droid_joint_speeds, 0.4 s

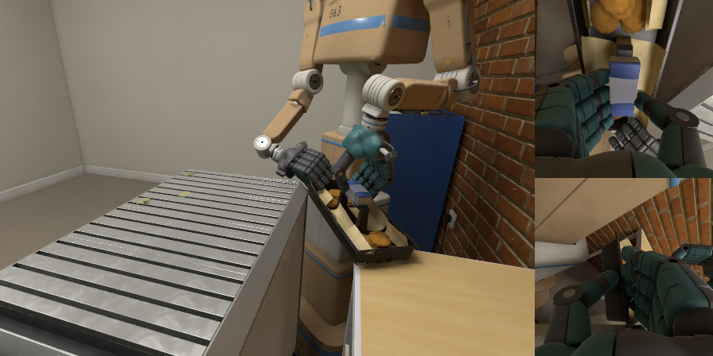R joints 8 -8 41 54 -93 -107, 196 71 -17, -47 83 -30, 28 46 84, 3, tips 0 -22 178, 43 6 184, 14 6 184, -14 6 184, -43 6 184. L joints -21 10 113 -157 95 -15, 240 259 34, -3 -23 -97, 97 -24 3, 34, tips 0 29 179, 43 -30 183, 14 -30 183, -14 -31 183, -43 -30 183. Torso joints 744. Camera 831 811 326, -45 -82 -34, -88 48 2

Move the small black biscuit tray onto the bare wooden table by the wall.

[0.01, 0.00, -0.01, -0.03, 0.01, 0.02, 1.00, 0.000, 0.000, 0.000, 0.000, 0.000, 0.000, 0.000, 0.000, 0.000, 0.000, 0.000, 0.000, 0.000, 0.000, 0.000, 0.00, 0.01, -0.01, 0.01, -0.01, 0.00, 0.88, 0.000, 0.000, 0.000, 0.000, 0.000, 0.000, 0.000, 0.002, -0.001, 0.000, 0.003, -0.001, 0.000, 0.000, 0.000, 0.000]
